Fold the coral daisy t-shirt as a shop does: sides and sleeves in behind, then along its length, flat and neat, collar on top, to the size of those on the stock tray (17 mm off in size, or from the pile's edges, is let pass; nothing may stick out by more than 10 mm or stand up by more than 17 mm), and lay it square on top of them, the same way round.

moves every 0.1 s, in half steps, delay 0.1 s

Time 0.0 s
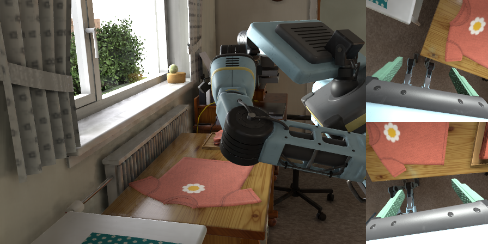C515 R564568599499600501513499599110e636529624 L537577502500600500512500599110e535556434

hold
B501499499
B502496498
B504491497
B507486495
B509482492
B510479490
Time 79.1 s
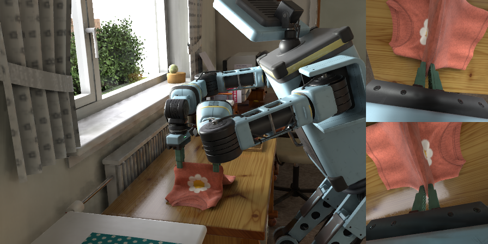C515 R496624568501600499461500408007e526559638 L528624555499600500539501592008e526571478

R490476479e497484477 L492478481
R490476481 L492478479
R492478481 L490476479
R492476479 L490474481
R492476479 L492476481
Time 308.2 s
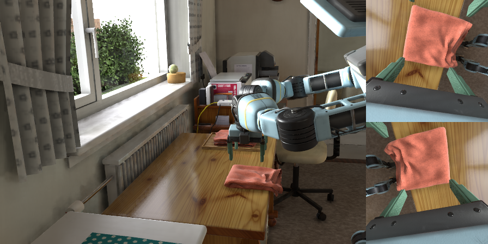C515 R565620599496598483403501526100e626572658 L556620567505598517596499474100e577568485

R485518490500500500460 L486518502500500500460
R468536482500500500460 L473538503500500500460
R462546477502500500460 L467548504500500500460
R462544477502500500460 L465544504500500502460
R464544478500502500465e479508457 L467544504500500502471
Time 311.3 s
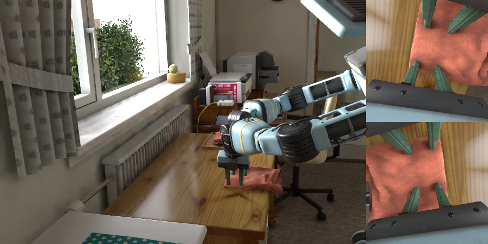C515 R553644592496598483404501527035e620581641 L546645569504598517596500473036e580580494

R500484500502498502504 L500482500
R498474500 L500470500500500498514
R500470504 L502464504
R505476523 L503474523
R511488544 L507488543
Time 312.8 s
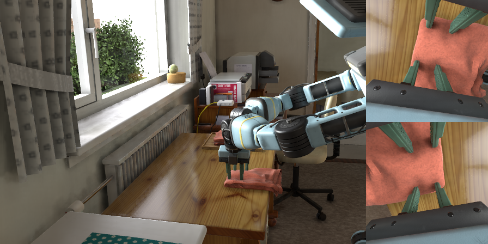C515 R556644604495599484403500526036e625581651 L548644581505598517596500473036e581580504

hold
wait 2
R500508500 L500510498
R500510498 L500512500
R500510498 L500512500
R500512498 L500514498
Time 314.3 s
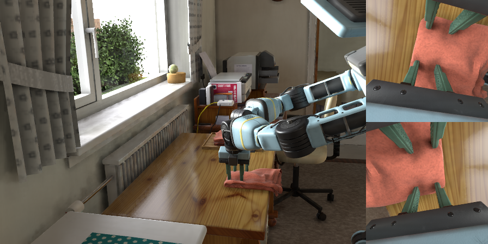C515 R556645603495599484403499526036e625582650 L548645581505598517596500473036e582580505

R502478498498500498509 L501480492500500500509
R502464498 L501466490
R506456499500502500533 L503456488500498502535
R519456494500500502500 L516458482502500504500
R529460489502500504518 L527462473501500506519
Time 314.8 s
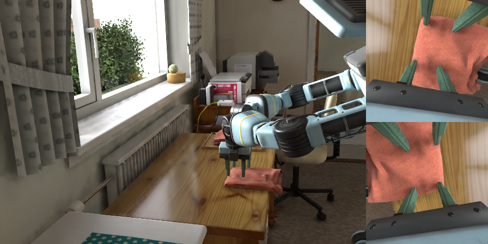C515 R557639603495598483404500527055e625580652 L549639579505599517597500474053e580578501

R536464486501500506500 L536464470501500506500
R536464486501500506514 L536462468501500506514
R536464486501500506500 L536464468501500506500
R536462484501500506514 L536464470502500504515e497482453
R536464486501500506500 L536464470502500504500
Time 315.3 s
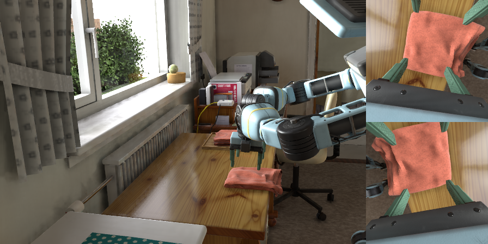C515 R566628599490598484404494527086e628577659 L557628571498598518596507474086e579575487

R534466488501500506500e506482517 L534466472501500506500
R521480492 L522480483
hold
L500502500
hold
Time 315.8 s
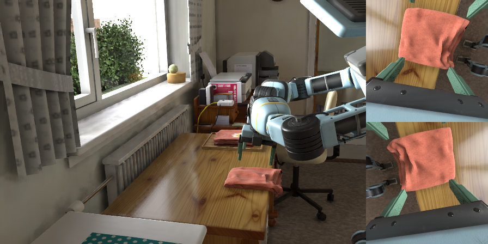C515 R572621597485598486404490527100e630574663 L564621565494598519596511474100e579572479

R502500498502500502460 L502500498500500502460
R515498494505500513460 L515498496503502512460
R529496489507500525460 L529498493507502525460
R536496488508500531468 L537498492508500531460
R538496486508498533505 L539496493510500531495
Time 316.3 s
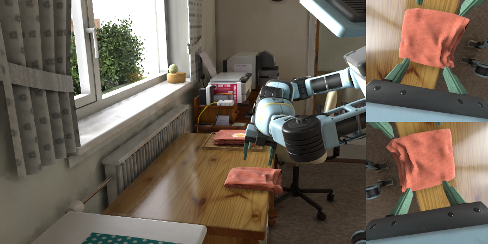C515 R575621596476597489406480526063e632575664 L566621565485596522594521474072e579573476

R536498488508498533500 L537496492508500531500
R536498488508500531540 L535496492508500531540
R536498488508500531529 L537498492508502531528
R536498486508500533500 L537500492508502531500
R534508488508500531500 L533510492508500531500
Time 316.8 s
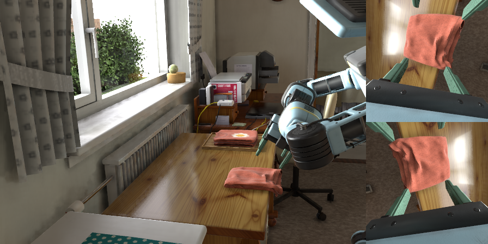C515 R585620592448586496416450523089e636579667 L577620562458586530584550477090e581576472

R531520492508500531500 L531520492508500531500
R529526493508500531500 L529526493508500531500e513536506
R529526491509500529500 L531526494508500531500e515536510
R529526491507500529500 L531526492508500531500
R529526491506500531500e512536483 L529526491508500531500
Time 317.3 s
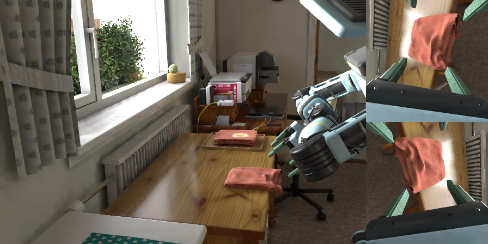C515 R593625589426567503434427518090e639588665 L585625560435567536566573482090e585585473

R531526492508500531500 L529526491509500529500
R529526493508500531500 L529526493509500529500
R521530494507500529500 L521530494509500529500
R510532497507500527500 L510532497507500529500
R504534498507500527500e522536484 L504534498507498527500
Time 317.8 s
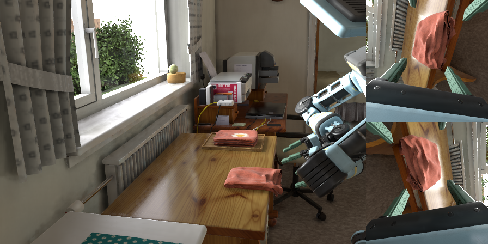C515 R601632587410544506457410512090e643598660 L593632558420544541543590488090e591597475

R504534498507500527500e534542486 L506536501507500527500e534542500
R506534497507500527500e540544487 L508534501509500527500e543548491
R508534497507500527500e542542485 L506534497509500527500e546546489
R508534497507500527500e542540485 L506534497507500527500e545542491
R506532499505500525500e540536485 L506532499505500525500e543536495
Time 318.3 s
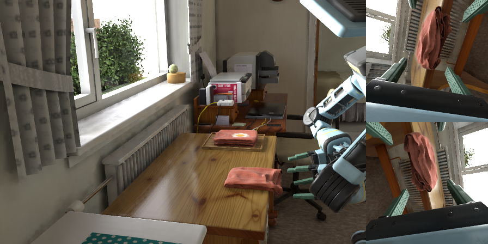C515 R603641587402520509481402505090e652609656 L595641558412519543519598495090e600608475

R504520500504500517500e525522491 L504520498504500515500e527522497
L502508500
hold
L500500500
hold
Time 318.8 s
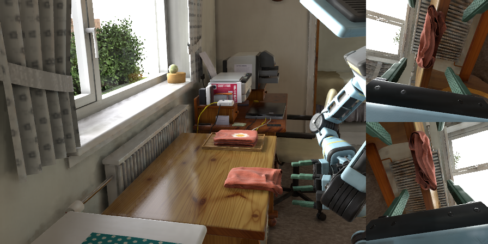C515 R604646587401507509493400501090e657614653 L596646558410507543507600498090e606613474

hold
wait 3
R487500509500502502460 L484500500500498502460
R472502517500504504500 L468502502502496504500
R465502520500504504506 L460502501501496506508
R468504518502504504500 L462502501499496506500
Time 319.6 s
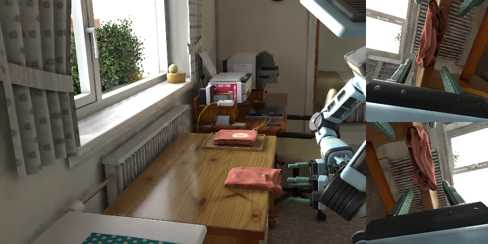C515 R600646589401505511495400502063e657613654 L591646558409505542505600499060e606613474

R468502514 L465500506
R467500508e484490500 L469500510500498500500e487490509
R467500506e482488500 L469500510e485490510
R467500506 L469500510
R467500506 L469500510
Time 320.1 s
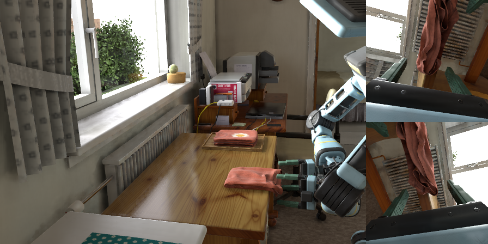C515 R591646592401504513496400501090e654611654 L582646560408503540503600499090e603611476

R469500504 L471500511
R481500504 L481500508
hold
hold
hold
R500500500500500500493 L500500498500500500494
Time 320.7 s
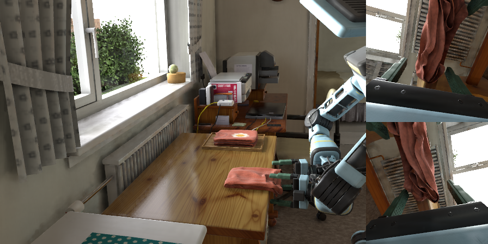C515 R586646593401504513496400501090e652610654 L577646562408503540503600499090e601609477

hold
L502500500
L502500500500500500504
hold
hold
